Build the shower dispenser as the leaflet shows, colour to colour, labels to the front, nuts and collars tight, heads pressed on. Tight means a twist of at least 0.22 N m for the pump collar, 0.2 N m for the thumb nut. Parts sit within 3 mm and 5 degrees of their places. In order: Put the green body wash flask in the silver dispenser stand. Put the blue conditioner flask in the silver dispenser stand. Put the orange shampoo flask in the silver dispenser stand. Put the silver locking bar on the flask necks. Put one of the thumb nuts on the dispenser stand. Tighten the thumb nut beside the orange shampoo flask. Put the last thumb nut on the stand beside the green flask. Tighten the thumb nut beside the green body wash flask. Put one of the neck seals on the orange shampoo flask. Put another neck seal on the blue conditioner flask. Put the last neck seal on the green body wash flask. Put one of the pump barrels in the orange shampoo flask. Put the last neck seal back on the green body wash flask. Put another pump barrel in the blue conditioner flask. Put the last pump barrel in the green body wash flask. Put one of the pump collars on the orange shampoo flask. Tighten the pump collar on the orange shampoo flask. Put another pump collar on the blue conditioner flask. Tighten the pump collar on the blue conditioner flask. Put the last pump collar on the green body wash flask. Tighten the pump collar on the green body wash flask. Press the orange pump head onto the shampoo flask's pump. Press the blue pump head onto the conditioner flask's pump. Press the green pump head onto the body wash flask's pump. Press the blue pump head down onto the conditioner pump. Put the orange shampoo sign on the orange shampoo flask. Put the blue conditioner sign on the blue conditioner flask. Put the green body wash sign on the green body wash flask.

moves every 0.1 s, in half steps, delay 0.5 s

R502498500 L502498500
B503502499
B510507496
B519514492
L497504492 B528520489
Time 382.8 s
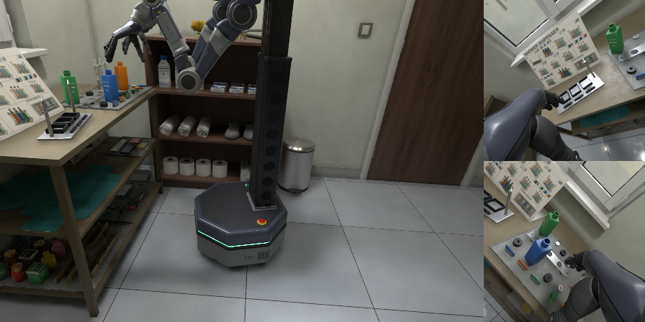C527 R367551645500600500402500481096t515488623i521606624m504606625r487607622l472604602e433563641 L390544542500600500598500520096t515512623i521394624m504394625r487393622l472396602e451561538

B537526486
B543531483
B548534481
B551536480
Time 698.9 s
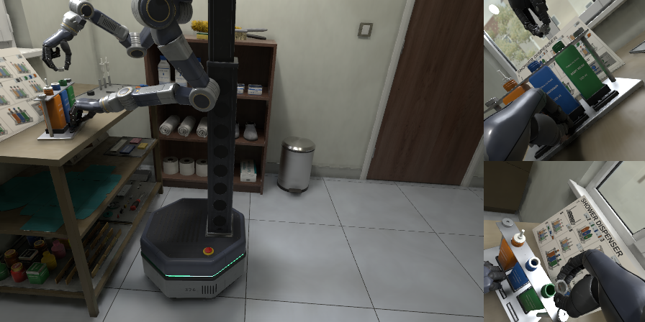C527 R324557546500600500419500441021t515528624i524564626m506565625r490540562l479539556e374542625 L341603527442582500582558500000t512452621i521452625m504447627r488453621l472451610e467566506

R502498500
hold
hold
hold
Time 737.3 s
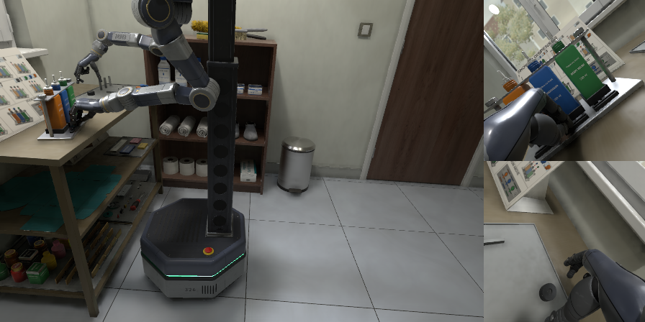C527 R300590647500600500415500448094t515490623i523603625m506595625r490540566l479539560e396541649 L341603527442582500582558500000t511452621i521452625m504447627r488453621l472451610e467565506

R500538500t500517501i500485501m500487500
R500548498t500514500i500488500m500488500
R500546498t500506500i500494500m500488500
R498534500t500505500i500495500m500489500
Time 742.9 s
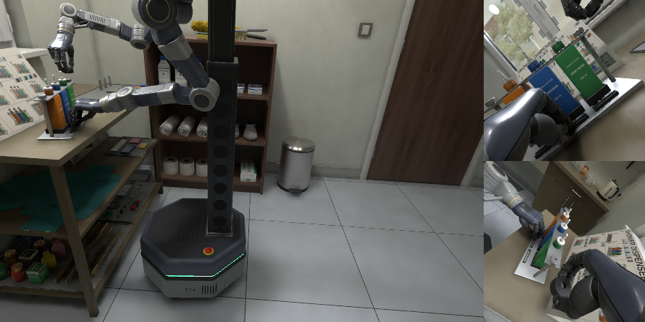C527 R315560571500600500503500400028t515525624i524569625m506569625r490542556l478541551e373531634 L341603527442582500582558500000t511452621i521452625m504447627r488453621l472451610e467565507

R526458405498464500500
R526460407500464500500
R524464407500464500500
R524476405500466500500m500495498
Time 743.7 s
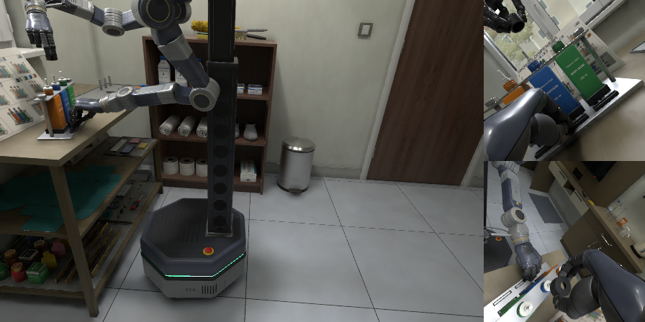C527 R325541530500600500557500418028t515525624i524569625m506569625r490543556l478541551e356514602 L341603527442582500582558500000t511452621i521452625m504447627r488453621l472451610e467565507

R503542488t502513497
R502528498500500500500m500493498
hold
Rt501513497
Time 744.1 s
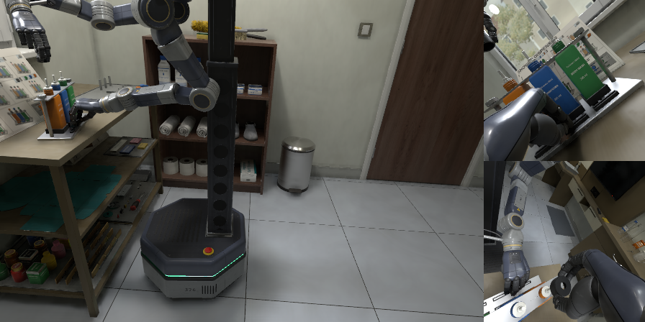C527 R329544512500600500572500430028t515526624i524569625m506569625r490543556l478541551e356510584 L341603527442582501582558500000t512452621i521452625m504447627r488453621l472451610e467565507

hold
hold
hold
hold
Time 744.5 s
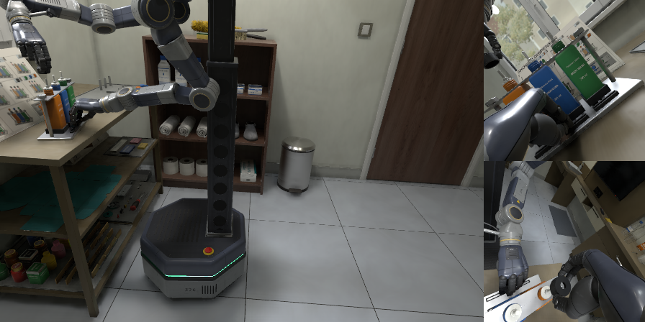C527 R329551511500600500572500431028t516526624i524569625m506569625r490543556l478541551e356513582 L341603527442582501582558500000t511452621i521452625m504447627r488453621l472451610e467565507

R502500502
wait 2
R502522502
R502544502
R502548502
R502542502
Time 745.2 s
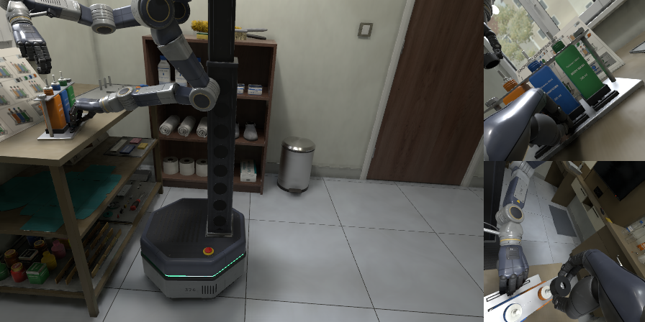C527 R329551511500600500572500431028t516526624i524569625m506569625r490543556l478541551e356513582 L341603527442582501582558500000t511452621i521452625m504447627r488453621l472451610e467565506

R502534500
R502526500t500512497m500494498
R502520500
R500516500
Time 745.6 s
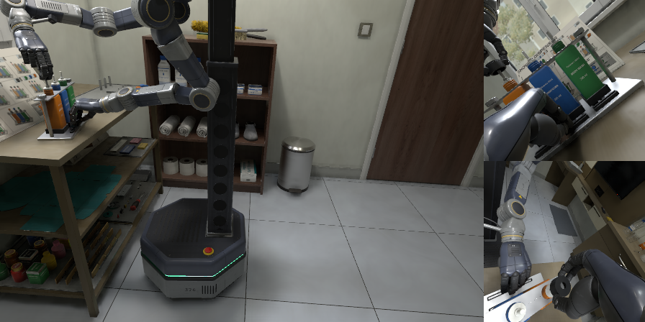C527 R329558511500600500572500431028t516526624i524569625m506569625r490543556l478541551e357517583 L341603527442582501582558500000t511452621i521452625m504447627r488453621l472451610e467565506

R500512500
Rt501513497i498493498
hold
hold
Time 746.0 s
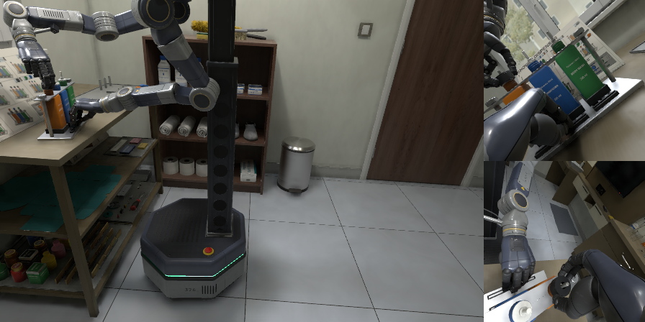C527 R329564511500600500572500431028t516525624i524569625m506568625r490543556l478541551e358520583 L341603527442582501582558500000t511452621i521452625m504447627r488453621l472451610e467565507

R502502502500502500500t502521493i499489497m500489496
R502502502500504500500t503525492i499487497m500488496
R500502504500510500500t503527491i498486496m500487495
R500502502500522500500m500486495e497508528
R502502502502552502500t504525492
R502502504502582502500i498487497m499487496
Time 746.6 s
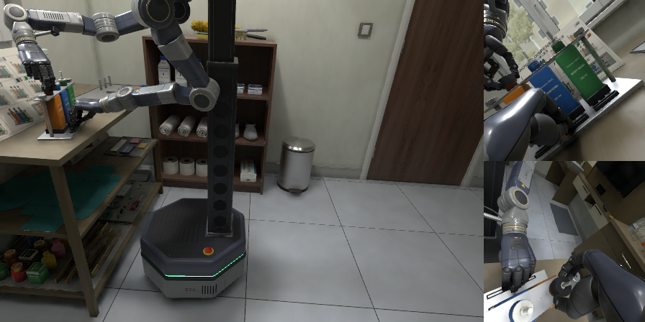C527 R329566511500600500572500431028t515526624i523569625m506569625r490543556l478541551e358521582 L341603527442582501582558500000t512452621i521452625m504447627r488453621l472451610e467565506

R502502504500594500500t504524492i498488497m499488496
R502502502500598500500t504523493e516526575
R502504502500596500500t504521493i498488497e518526554
R502504502498594500500t503520494i498489497m500489496e521536528
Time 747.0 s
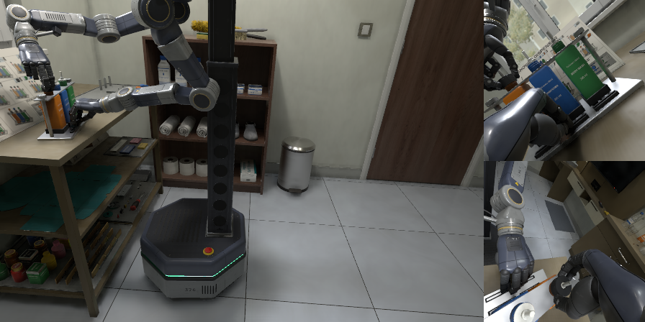C527 R329566511500600500562500421027t514526624i524568625m507569625r490543556l478541551e358524590 L341603527442582501582558500000t512452621i521452625m504447627r488453621l472451610e467566507

R502504502500594500500m500489497
R502504500500594500500t503519495
R502504500500596500500
R500504500502598500500
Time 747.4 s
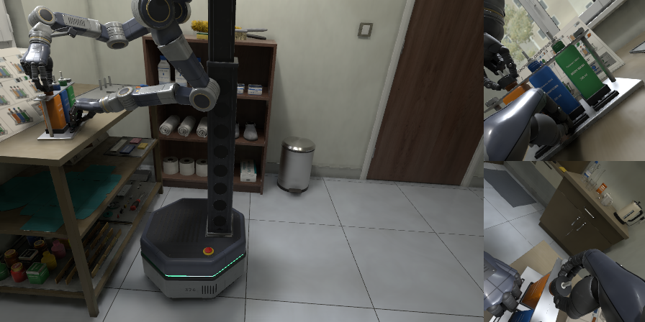C527 R329566511500600501496501400027t515527624i524569625m506569625r490543556l478541551e361531605 L341603527442582501582558500000t511452621i521452625m504447627r488453621l472451610e467565507

R500504500502598500500m500490497
R502504502502598502500t502520494i498490498m500491497e492486424
R502504502502598502500t502519494e491476416
R500504500502598500500t501519494
